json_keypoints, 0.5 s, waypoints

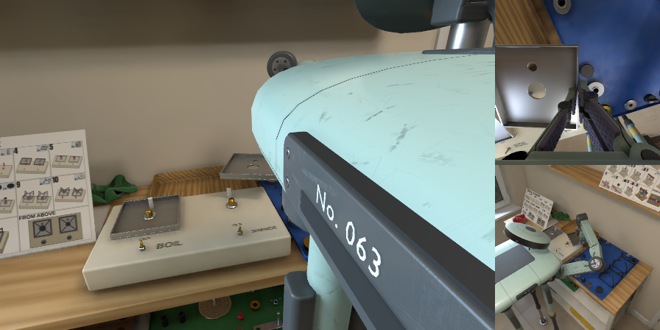R 586 53 163, 1 2 -100, -34 -94 -2, 3. Base. Camera -74 233 443, 91 -13 -39, -15 -99 -4
{"arm": {"points": [584.9, 50.1, 282.8, 589.9, 63.1, 163.1, 582.2, 41.9, 162.6]}, "base": [0.0, 0.0, 0.000]}

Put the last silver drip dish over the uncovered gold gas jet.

{"arm": {"points": [552.7, 107.1, 275.3, 553.1, 123.0, 155.9, 553.7, 103.0, 154.9]}, "base": [-0.1, 0.0, 0.000]}
